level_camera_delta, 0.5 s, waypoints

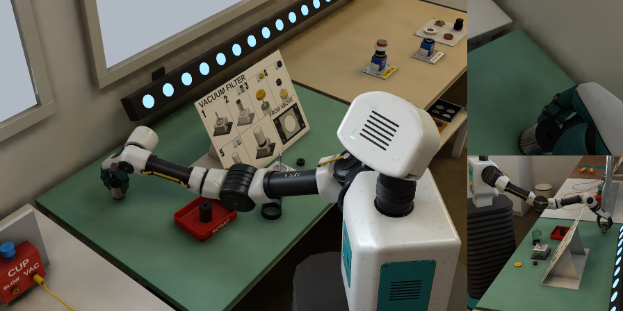R -346 1114 1256, 0 100 0, -87 0 49, 30, tips 15 25 124, 21 71 125, 4 70 125, -13 66 122, -28 68 110. Base. Camera 1161, 0 62 78, 100 0 0

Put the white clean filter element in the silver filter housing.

R543456438500500500485t501516496i500489498m500496499r500499500l500499500
